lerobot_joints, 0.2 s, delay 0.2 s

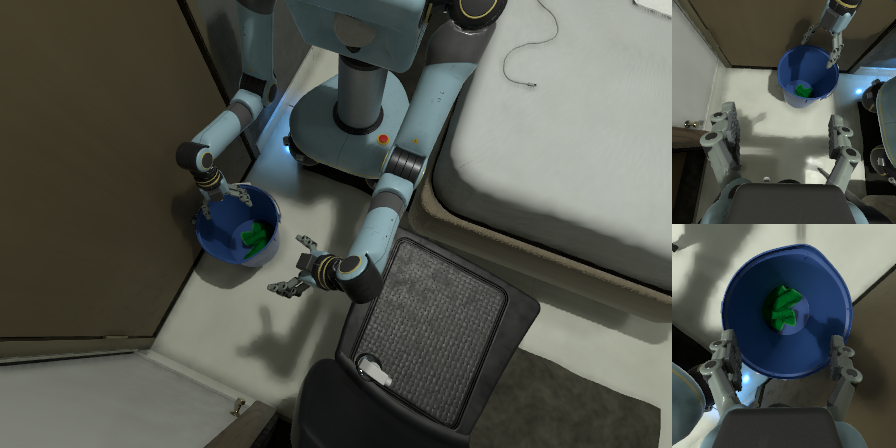R joints 35 2 98 12 -100 -44, 566 -219 361, 16 16 -97, 72 -69 0, 104. L joints 67 -2 73 46 -107 -70, 680 61 557, 0 -71 -71, -100 0 0, 104. Torso joints 45. Camera 781 216 1263, -31 -12 -94, -38 93 1
{"right_j1.pos": 35.3, "right_j2.pos": 2.5, "right_j3.pos": 98.5, "right_j4.pos": 11.8, "right_j5.pos": -100.0, "right_j6.pos": -43.6, "right_grip.pos": 100, "left_j1.pos": 67.2, "left_j2.pos": -2.1, "left_j3.pos": 73.1, "left_j4.pos": 46.2, "left_j5.pos": -107.3, "left_j6.pos": -70.4, "left_grip.pos": 100, "t1.pos": 45.2}

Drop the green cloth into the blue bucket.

{"right_j1.pos": 38.7, "right_j2.pos": 4.7, "right_j3.pos": 108.2, "right_j4.pos": 15.0, "right_j5.pos": -112.6, "right_j6.pos": -40.1, "right_grip.pos": 100, "left_j1.pos": 67.2, "left_j2.pos": -2.1, "left_j3.pos": 73.1, "left_j4.pos": 46.2, "left_j5.pos": -107.3, "left_j6.pos": -70.4, "left_grip.pos": 100, "t1.pos": 45.2}
